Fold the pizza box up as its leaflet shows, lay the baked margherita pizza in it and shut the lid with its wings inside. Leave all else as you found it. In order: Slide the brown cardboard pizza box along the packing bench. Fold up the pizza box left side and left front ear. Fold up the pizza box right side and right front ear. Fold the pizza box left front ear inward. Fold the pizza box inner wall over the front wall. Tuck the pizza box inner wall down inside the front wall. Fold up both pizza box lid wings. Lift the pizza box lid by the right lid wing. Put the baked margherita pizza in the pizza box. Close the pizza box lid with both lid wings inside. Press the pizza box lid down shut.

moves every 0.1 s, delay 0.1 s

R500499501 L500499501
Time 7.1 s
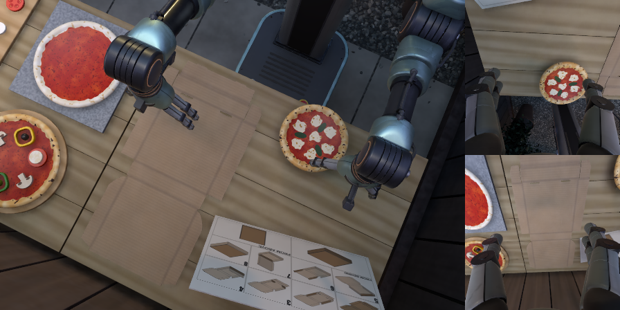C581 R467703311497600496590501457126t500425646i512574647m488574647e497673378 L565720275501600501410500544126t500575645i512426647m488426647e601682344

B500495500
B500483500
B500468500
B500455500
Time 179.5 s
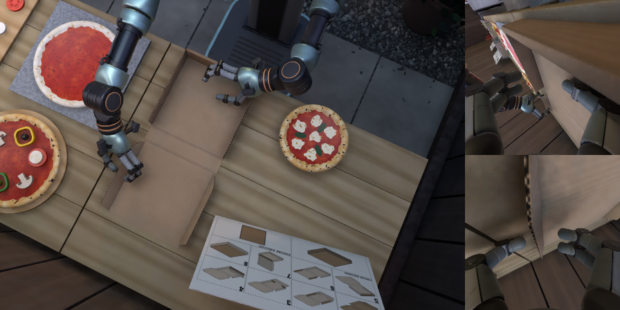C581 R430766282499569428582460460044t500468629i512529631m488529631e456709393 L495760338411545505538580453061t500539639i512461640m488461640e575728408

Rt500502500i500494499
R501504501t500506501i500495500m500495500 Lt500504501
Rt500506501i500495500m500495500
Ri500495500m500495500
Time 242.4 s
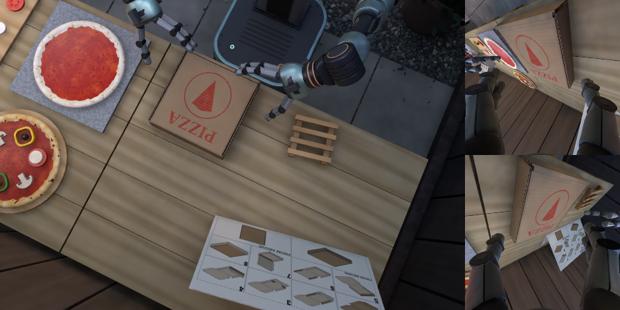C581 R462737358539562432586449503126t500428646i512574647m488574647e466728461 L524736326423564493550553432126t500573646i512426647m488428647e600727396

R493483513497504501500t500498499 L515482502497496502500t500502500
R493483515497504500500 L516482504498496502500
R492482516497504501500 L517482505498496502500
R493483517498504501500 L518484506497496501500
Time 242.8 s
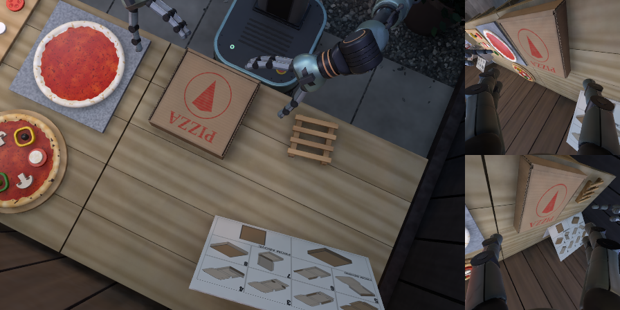C581 R459730364534559427587450500126t500425645i512574647m488575647e459725470 L530728327422561486553552433126t500576645i512426647m488426647e611725396

R493484518498504501500 L519484506497496501500
R492485519497504501500 L520484506498496502500
R493486519497504500500 L519486506498496502500
R497491513498502500500 L511491505
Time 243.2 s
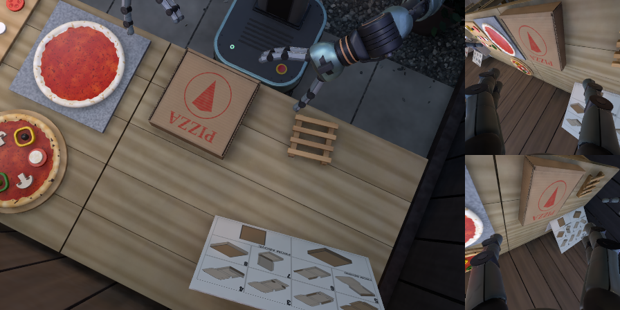C581 R456724370529558424587451497126t500425645i512574647m488575647e447718483 L538722329422559479556550434126t500575646i512426647m488426647e630718395

hold
hold
hold
hold
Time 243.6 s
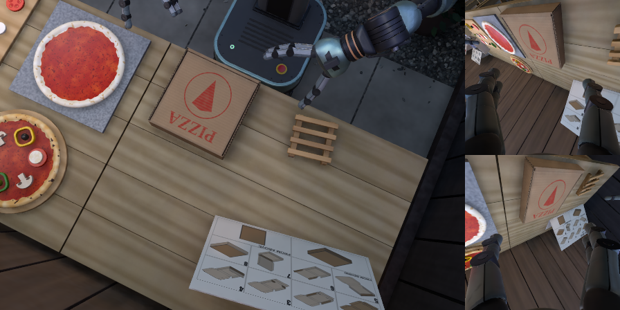C581 R455722373528556422587451496126t500425645i512574647m488575647e441713489 L540720330422559477557550435126t500575646i512426647m488426647e637713394

hold
L501499502
R500499502 L501500502
hold
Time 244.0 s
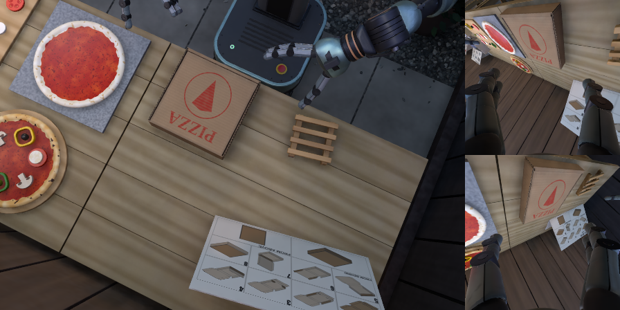C581 R455722373528556422587451496126t500425645i512574647m488575647e441713489 L540720330422559477557550435126t500575646i512426647m488426647e637713394

L501499501
hold
hold
hold
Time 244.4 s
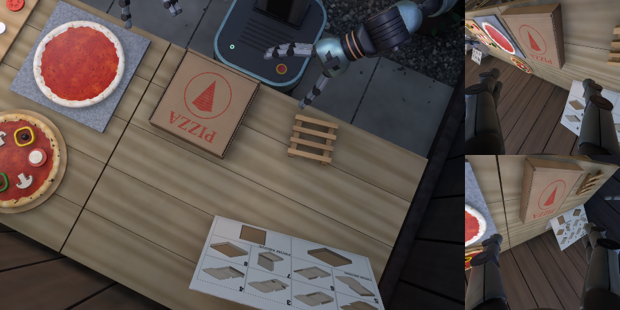C581 R455722373528556422587451496126t500425645i512574647m488575647e441712489 L541720330422559477557550435126t500575646i512426647m488426647e638712394

hold
hold
hold
hold
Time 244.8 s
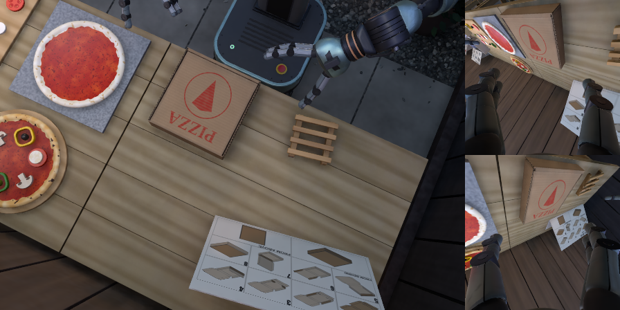C581 R455722374528556422587451496126t500425645i512574647m488575647e441712489 L541720330422559477557550435126t500575646i512426647m488426647e638712394

R501499501
hold
